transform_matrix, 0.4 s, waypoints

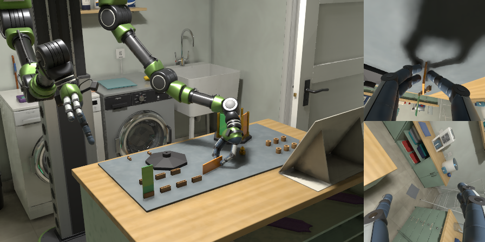R 845 -224 1214, 80 -4 -59, 53 -41 74, 126, tips 0 -75 146, 12 74 147, -12 74 147. L 664 399 885, 4 -58 -81, 98 18 -8, 10, tips 0 14 145, 12 -13 147, -12 -13 147. Base. Camera 1840 -537 1573, -80 51 -32, 54 84 -2
right matrix: 0.275 0.527 0.804 0.845 0.909 -0.415 -0.039 -0.224 0.313 0.742 -0.593 1.214; gripper: 0.126; thumb: 0.000 -0.075 0.146; index: 0.012 0.074 0.147; middle: -0.012 0.074 0.147
left matrix: -0.189 0.981 0.039 0.664 0.794 0.176 -0.581 0.399 -0.577 -0.079 -0.813 0.885; gripper: 0.010; thumb: 0.000 0.014 0.145; index: 0.012 -0.013 0.147; middle: -0.012 -0.013 0.147
base: 0.000 0.000 0.000

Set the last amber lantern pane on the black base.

right matrix: 0.275 0.527 0.804 0.845 0.909 -0.414 -0.040 -0.223 0.312 0.742 -0.593 1.214
left matrix: -0.189 0.981 0.039 0.664 0.794 0.176 -0.582 0.399 -0.577 -0.079 -0.813 0.885; gripper: 0.000; thumb: 0.000 0.006 0.146; index: 0.012 -0.005 0.147; middle: -0.012 -0.004 0.147
